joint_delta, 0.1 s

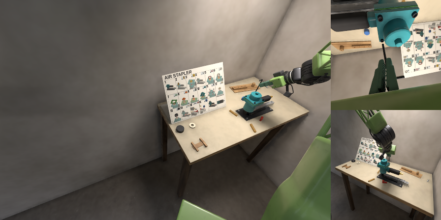R joints 12 33 109 70 45 -124, 872 -3 204, 38 60 -71, -84 54 0, 5. Torso joints 588. Base. Head 23 45. Camera 15 227 692, 65 28 -71, 40 -92 0

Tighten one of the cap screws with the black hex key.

R500500500500500500495
